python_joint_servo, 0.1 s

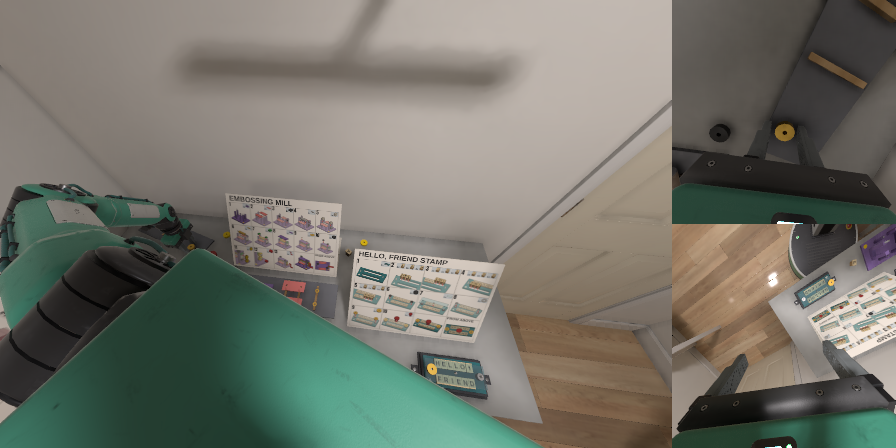R joints 47 77 -24 126 -83 114 -134, 406 -410 495, 0 0 -100, 0 100 0, 110. L joints 15 78 -71 51 122 -41 -114, 273 825 24, 0 0 -100, 94 35 0, 36. Torso joints 842. Base. Head 29 52. Camera 119 38 827, 54 30 -78, 48 -88 0
right.servo_j([0.827, 1.344, -0.425, 2.205, -1.445, 1.993, -2.344])
right.gripper.move(0.110)
left.servo_j([0.268, 1.360, -1.240, 0.893, 2.134, -0.716, -1.986])
left.gripper.move(0.036)
torso.move(0.842)
base.move(0.000, 0.000, 0.000)
head.move(0.501, 0.900)

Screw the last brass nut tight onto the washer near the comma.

left.servo_j([0.267, 1.357, -1.239, 0.889, 2.134, -0.718, -1.992])
